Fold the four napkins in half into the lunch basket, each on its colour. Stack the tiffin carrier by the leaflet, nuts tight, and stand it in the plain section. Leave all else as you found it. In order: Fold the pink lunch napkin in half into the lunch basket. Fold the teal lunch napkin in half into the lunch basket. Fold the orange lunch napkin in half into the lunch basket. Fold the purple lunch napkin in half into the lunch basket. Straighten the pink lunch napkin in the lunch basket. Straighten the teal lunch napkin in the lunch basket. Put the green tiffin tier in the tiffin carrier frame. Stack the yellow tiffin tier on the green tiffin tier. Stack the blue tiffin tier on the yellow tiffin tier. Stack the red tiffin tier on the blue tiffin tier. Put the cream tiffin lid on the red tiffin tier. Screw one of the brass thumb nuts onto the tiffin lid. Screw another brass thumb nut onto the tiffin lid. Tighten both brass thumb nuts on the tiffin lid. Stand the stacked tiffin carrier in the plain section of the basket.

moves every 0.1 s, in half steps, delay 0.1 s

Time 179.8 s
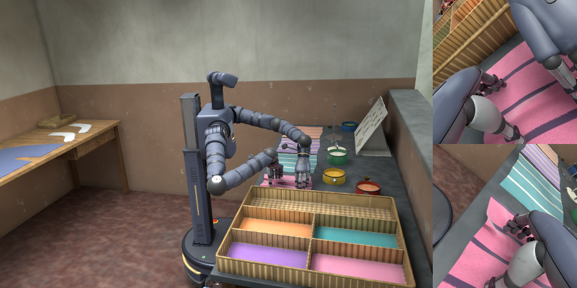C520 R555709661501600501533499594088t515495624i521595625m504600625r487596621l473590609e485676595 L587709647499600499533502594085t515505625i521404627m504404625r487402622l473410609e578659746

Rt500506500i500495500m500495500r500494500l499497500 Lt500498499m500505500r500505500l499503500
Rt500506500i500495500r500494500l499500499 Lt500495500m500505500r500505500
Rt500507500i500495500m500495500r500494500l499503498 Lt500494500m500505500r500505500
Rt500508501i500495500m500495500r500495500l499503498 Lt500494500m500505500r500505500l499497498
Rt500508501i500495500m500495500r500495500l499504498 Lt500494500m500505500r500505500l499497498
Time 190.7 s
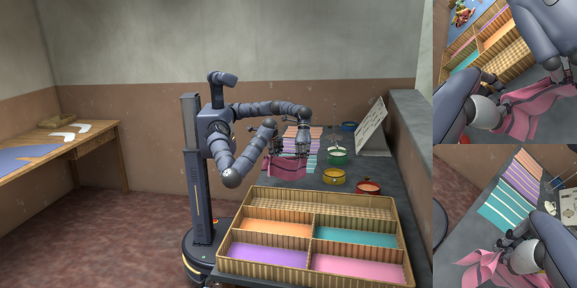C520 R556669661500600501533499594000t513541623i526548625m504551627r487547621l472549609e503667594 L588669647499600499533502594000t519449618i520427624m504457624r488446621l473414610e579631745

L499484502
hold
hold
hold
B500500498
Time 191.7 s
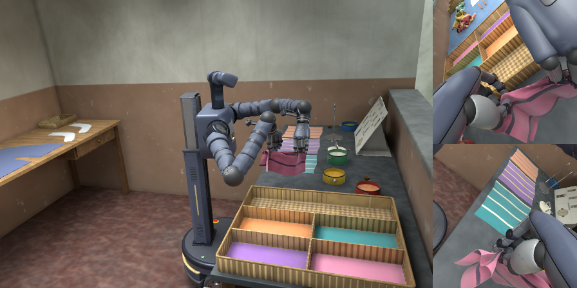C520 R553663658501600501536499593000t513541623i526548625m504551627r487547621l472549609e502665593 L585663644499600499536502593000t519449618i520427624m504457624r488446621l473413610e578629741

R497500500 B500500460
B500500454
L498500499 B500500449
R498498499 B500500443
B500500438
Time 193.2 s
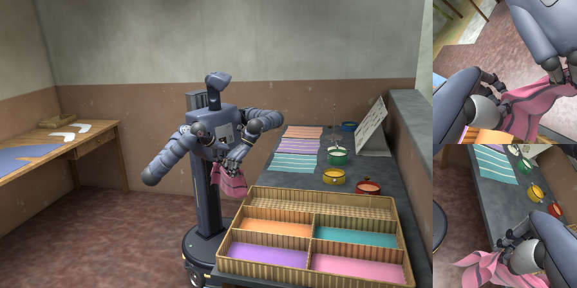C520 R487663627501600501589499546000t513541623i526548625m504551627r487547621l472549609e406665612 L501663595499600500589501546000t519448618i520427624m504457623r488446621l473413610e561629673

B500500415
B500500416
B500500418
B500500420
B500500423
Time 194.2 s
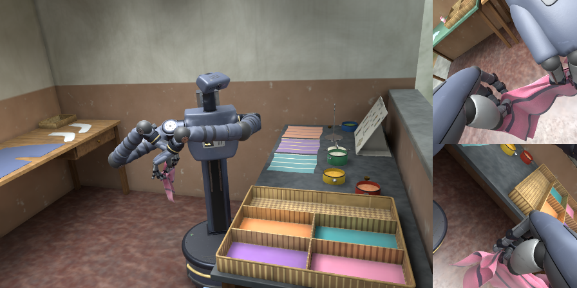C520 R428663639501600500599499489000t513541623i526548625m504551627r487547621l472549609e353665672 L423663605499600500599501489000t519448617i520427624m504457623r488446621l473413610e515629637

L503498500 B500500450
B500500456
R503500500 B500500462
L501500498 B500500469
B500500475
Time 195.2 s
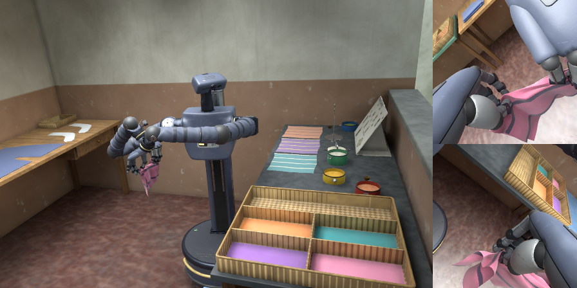C520 R409663654501600499594499466000t513541623i526548625m504551627r487547621l472549609e343665703 L395663622499600501594501466000t519448617i520427624m504458623r488446621l473413610e492629630

B500500500
hold
hold
hold
hold
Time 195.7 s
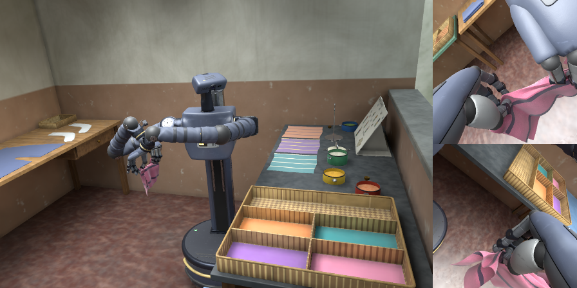C520 R409663654501600499594499466000t513541623i526548625m504551627r487547621l472549609e343665703 L395663622499600501594502466000t519448617i520427624m504458623r488446621l473413610e493629630

hold
hold
hold
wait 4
B501500500
B506500500
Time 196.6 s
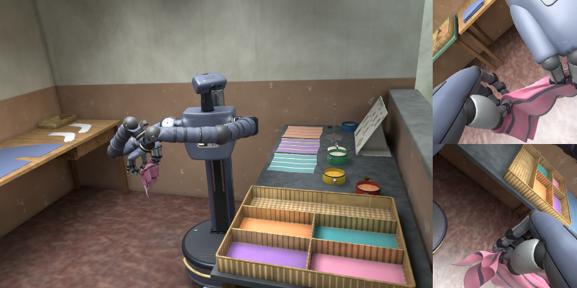C520 R409663654501600499594499466000t513541623i526548625m504551627r487547621l472549609e343665703 L395663622499600501594502466000t519448617i520427624m504458623r488446621l473413610e493629630

B513500501
B520500501
B527500502
B534500502
B540500502
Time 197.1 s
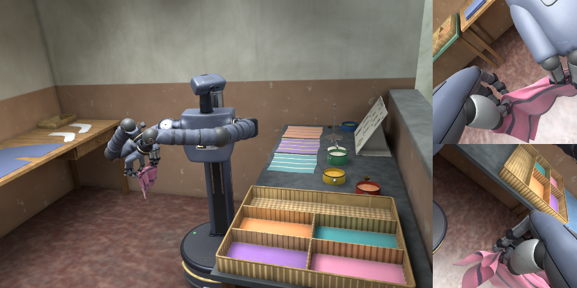C520 R407663644501600499594499466000t513541623i526548625m504551627r487547621l472549609e341665695 L394663612499600500594501466000t519448617i520427624m504458623r488446621l473413610e491629622

B546500503
B551500503
B556500503
B561500504
B565500505
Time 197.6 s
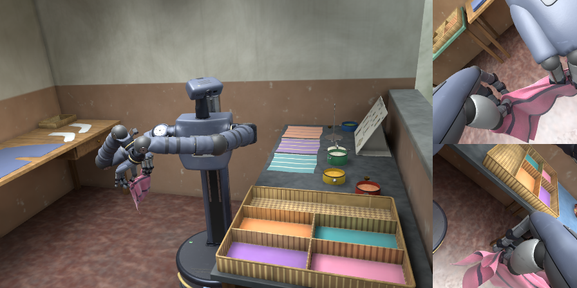C520 R403663617501600499594499467000t513541623i526548625m504551627r487547621l472549609e337665669 L390663585499600500594501467000t519448617i520427624m504458623r488446621l473413610e488629597

B568500504
B570500504
B572501505
B573501505
B573500503
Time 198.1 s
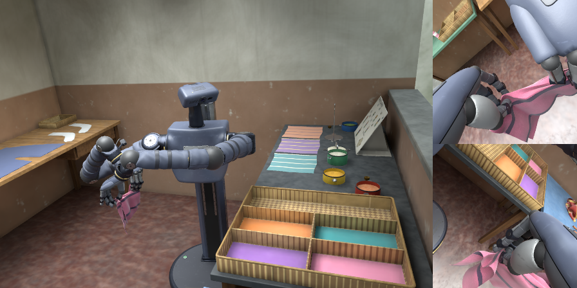C520 R399663578501600499595499469000t513541623i526548625m504551627r487547621l472549609e332665630 L386663546499600501595501469000t519448617i520427624m504458623r488446621l473413610e483629561

B573500502
B572500504
B570500505
B567500504
B564500504
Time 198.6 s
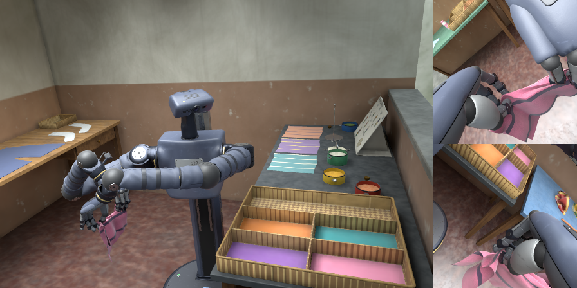C520 R394663539501600500595499470000t513541623i526548625m504551627r487547621l472549609e326665590 L382663507499600501595502470000t519448617i520427624m504458623r488446621l473413610e479629523

B560500504
B555501504
B550501503
B545500501
B539500500
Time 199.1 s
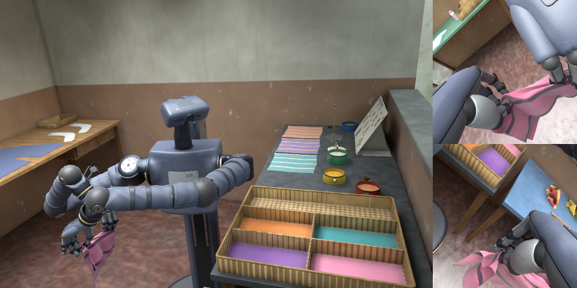C520 R391663508501600500596499472000t513541623i526548625m504551627r487547621l472549609e323665556 L379663475499600501596502472000t519448617i520427624m504458623r488446621l473413610e476629492

B533500502
B526500502
B519500501
B512500501
hold
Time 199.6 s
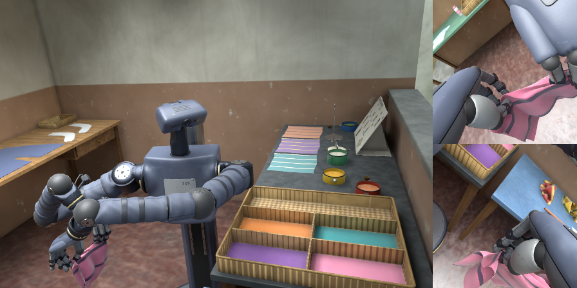C520 R389663493501600500596499472000t513541623i526548625m504551627r487547621l472549609e321665540 L378663460499600501596502472000t519448617i520427624m504458623r488446621l473413610e475629476

B500500505
B499500513
B500500524
R502500497 B500500533
B500500542
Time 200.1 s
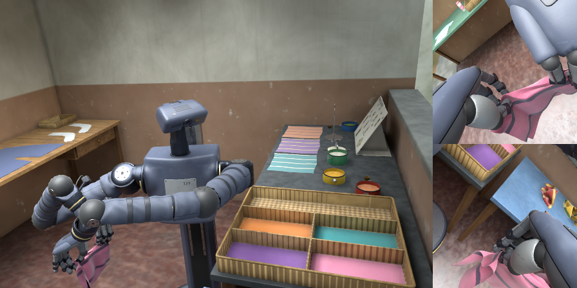C520 R393663490501600499597499477000t513541623i526548625m504551627r487547621l472549609e322665534 L383663457499600500597501477000t519448617i520427624m504458623r488446621l473413610e478629476

R503500500 L503500500 B500500550
L504498501 B500500558
B500500565
B500500570
B500500575
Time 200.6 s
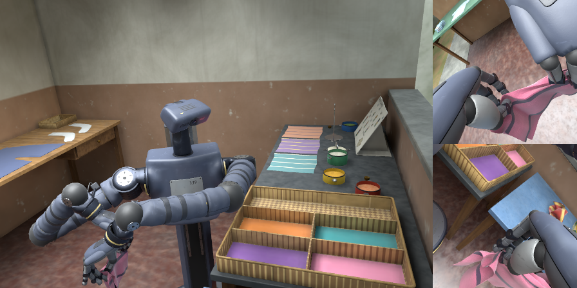C520 R412663479501600500600499497000t513541623i526548625m504552627r487547621l472549609e332665508 L410663444499600500600501497000t519448617i520427624m504458623r488446621l473413610e497629482

R502498501 B500500578
B500500581
B500500582
B500500582
B500500581
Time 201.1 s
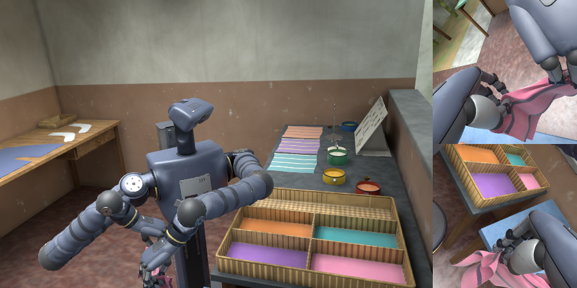C520 R442663470501600500596499527000t513541623i526548625m504552627r487547621l472549609e356665475 L450663437498600500596502527000t519448617i520427624m504458623r488446621l473413610e522629498

B500500579
B500500575
B500500570
B500500564
B500500558
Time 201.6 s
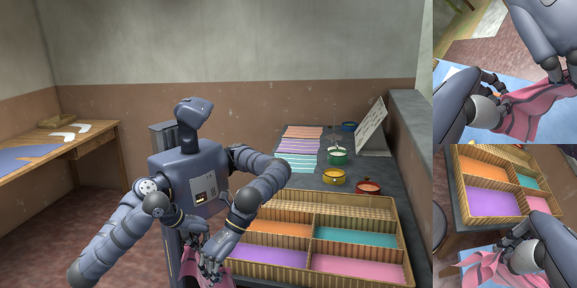C520 R471663471501600501585499553000t513541623i526548625m504552627r487547621l472549609e388665452 L488663441498600499585502553000t519448617i520427624m504458623r488446621l473413610e540629521

B500500550
B500500542
R497500500 L498500499 B500500533
B500500524
B500500514
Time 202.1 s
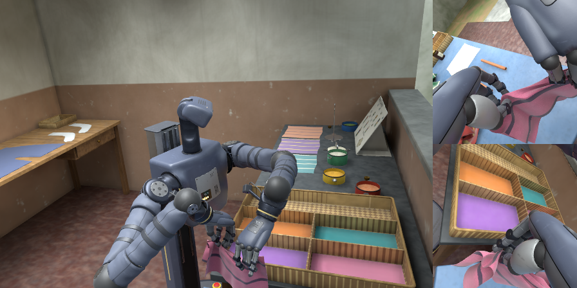C520 R487663475501600501575499566000t513541623i526548625m504552627r487547621l472549609e411665442 L509663448499600499575502566000t519448617i520427624m504458623r488446621l473413610e548629537

R497500500 L496500499
hold
hold
hold
L502498501
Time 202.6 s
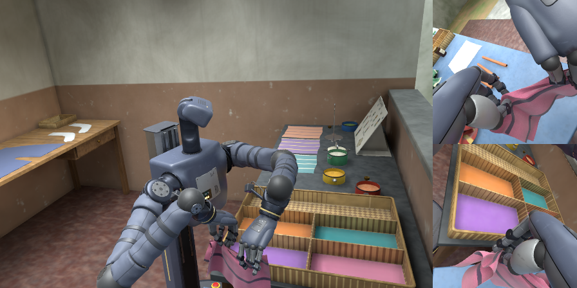C520 R489663476501600501574499567000t513541623i526548625m504552627r487547621l472549609e414665441 L510663449499600499574502567000t519448617i520427624m504458623r488446621l473413610e549629539

hold
hold
hold
hold
hold
